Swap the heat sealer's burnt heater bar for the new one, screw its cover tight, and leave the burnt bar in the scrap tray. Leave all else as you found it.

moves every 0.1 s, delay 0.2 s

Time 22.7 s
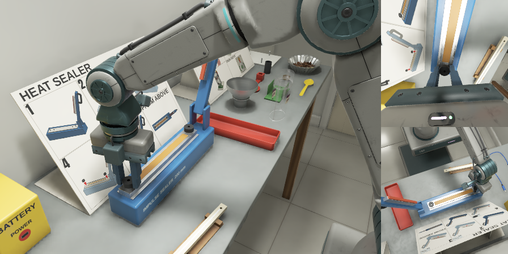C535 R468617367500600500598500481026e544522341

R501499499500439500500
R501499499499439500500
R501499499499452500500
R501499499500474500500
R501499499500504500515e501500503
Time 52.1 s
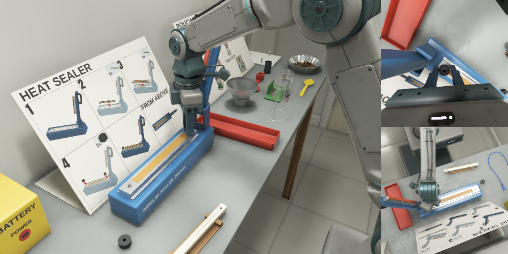C535 R499618418500600500521500402025e549523355

R501500500500440500500e512499511
R500500501500440500500
R500500501500440500500
R500500501500440500500
R499500501500444500500
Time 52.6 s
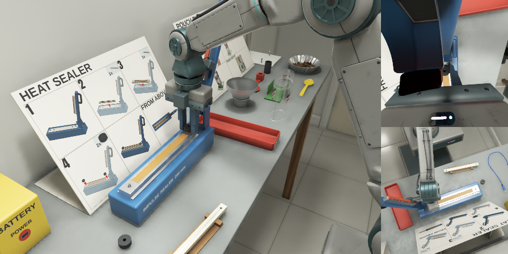C535 R499618418500600500590500457024e553523359

R499500501500464500500
R499500501500485500500
hold
hold
R500500500500500500500
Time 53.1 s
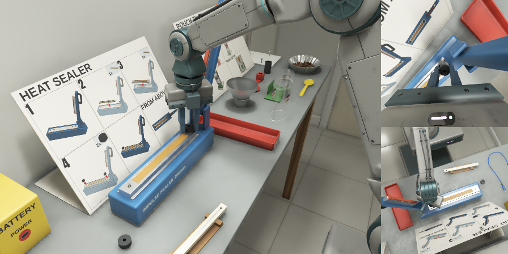C535 R499618418500600500596500529024e556523362

hold
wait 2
R500500501500524500514
R499499501500547500510
R499499500500559500500
R500500500500560500500
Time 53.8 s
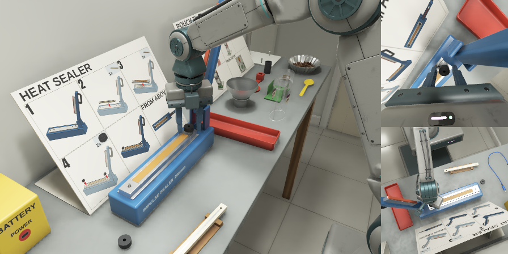C535 R499618418500600500600500510038e556523361

R501500500500560500500
R500500500500560500500
R500500500500560500500
R500500501500556500500
R500500501501536500500
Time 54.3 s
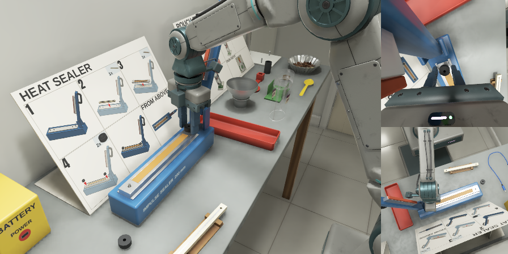C535 R499617418500600499559500419034e551523357

R500500500501511500482
R500500500500480500500
R500500500500456500500
R500500501500443500500
R500500501500439500500
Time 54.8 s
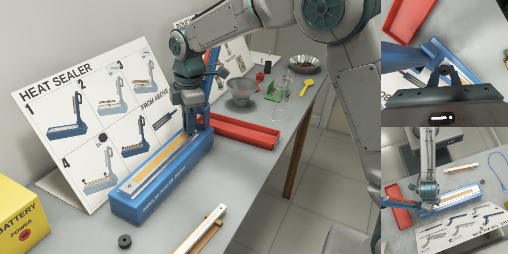C535 R499618418500600500538500408024e549523355

R500500501500439500500
R500500501500440500490e512500511
R500500501499440500500
R500500501499443500500
R500500501500462500500
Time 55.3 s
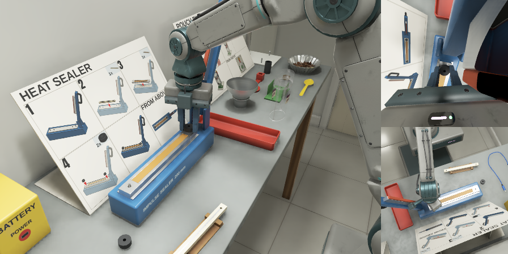C535 R499617418500600500599500486024e554523359

R500501501500488500514
R500501501500520500510
R499501500500545500500
R499499499500557500500
R500499499500560500500
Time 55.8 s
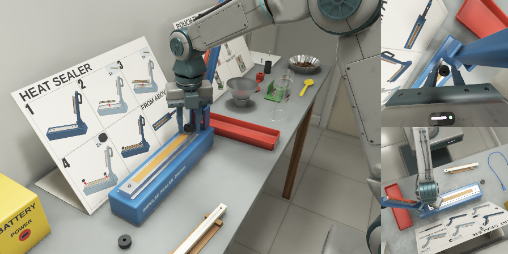C535 R499618418500600499600500510034e556523361

R500499500500560500500
R500500500500560500500
R500500500500559500500
R501500500500556500500
R501500500500537500500
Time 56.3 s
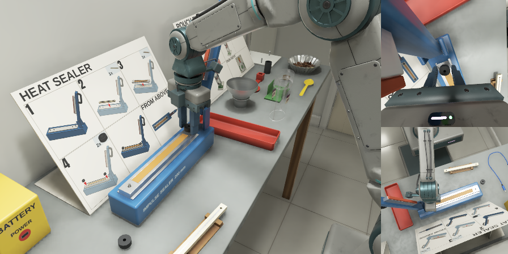C535 R499618418499600500558500419034e552523357

R500500500500511500482
R500500500500479500500
R500500500500455500500
R500499500500443500500
R500499500500440500500
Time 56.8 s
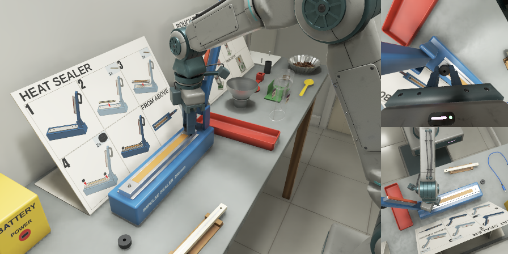C535 R499618418499600500538500408025e550523355

R500499500500440500500
R500500500500440500500e511500511
R500500500500440500500
R500500500500444500500
R500500500500464500500
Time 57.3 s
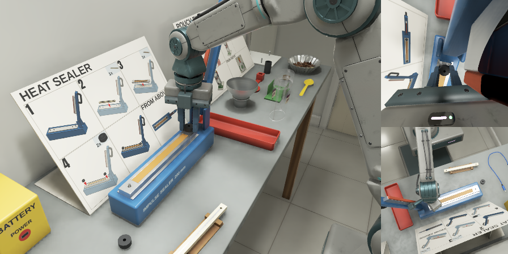C535 R499617418500600499599500487025e554523359

R500500500500489500514
R500500500500520500510
R500500500500544500500
R499500500500557500500
R499500500500560500500
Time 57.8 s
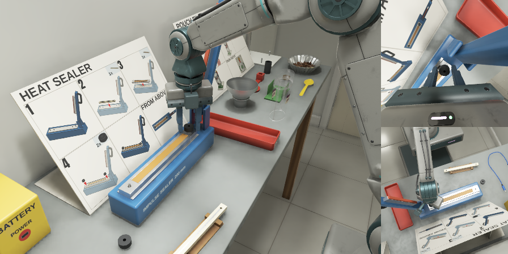C535 R499618418500600499600500510034e556523361

R500500500500560500500
R501500500500560500500
R501500500500560500500
R500500500500556500500
R500500500500537500500
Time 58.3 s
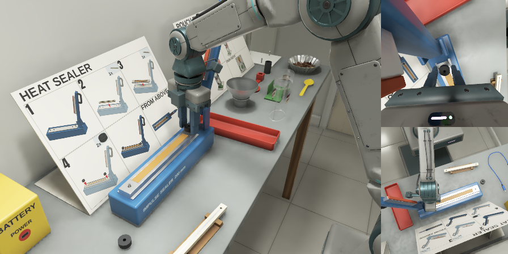C535 R499617418500600499559500419034e551523357

R500500500500511500482
R500500501500479500500
R499500501500455500500
R499500500500443500500
R499500500500440500500
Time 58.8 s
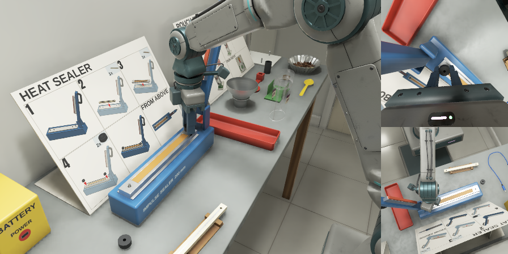C535 R499617418500600500539500408025e549523355

R500500500500439500500
R500500500500439500500e512499510
R500500500500440500500
R500500500500444500500
R500500500500464500500
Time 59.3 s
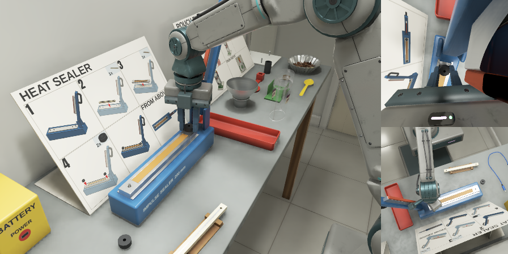C535 R499617418500600500599500487025e554523359

R500500500500485500500
hold
hold
R500500500500523500515
R500500500500546500510
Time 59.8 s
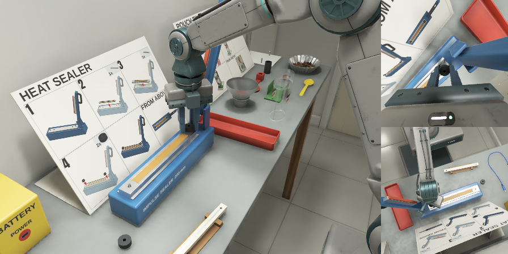C535 R499617418501600500596500529025e556523361

R500500500500559500500
R500500500500560501500
R500500501500560500500
R500499501500560500500
R500500500500560500500
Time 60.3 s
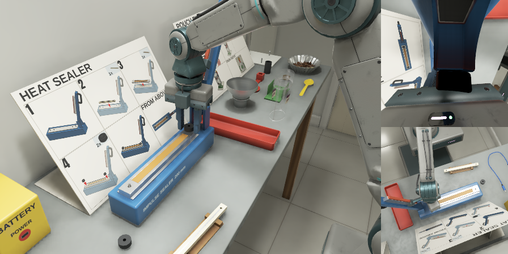C535 R499618418500600500586500450035e553523359

R501500500500556500500
R501500500500536500500
R500500500500511500481
R500500500500479500500
R500500500500455500500
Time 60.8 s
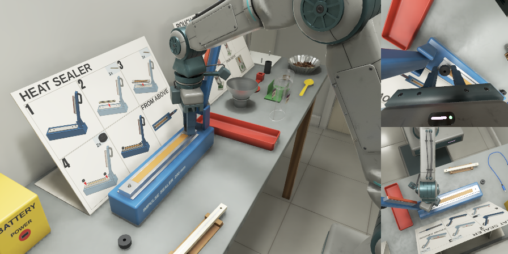C535 R499617418499600500520500402035e549523355

R500500500500443500500
R500501500500441500500
R500500500500440500500e511499510
R500500500500440500500
R500500500500440500500
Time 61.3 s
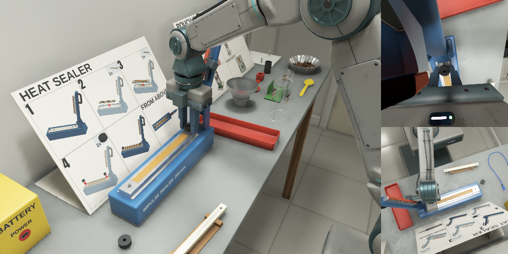C535 R499617418500600499585500447025e552523357

R500500500500444500500
R500500500500463500500
R500500500500489500514
R500500500500521500509
R500500499500545500500
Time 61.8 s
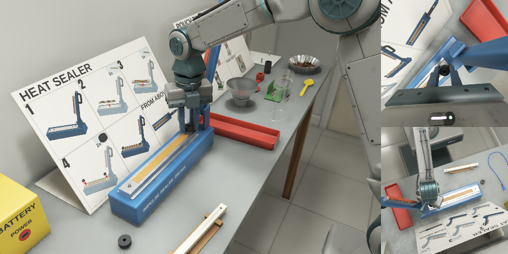C535 R499617418500600500596500527025e556523361

R499500500500557500500
R500500500500559500500
R500500501500560500500
R500500500500560500500
R500500500501560500500
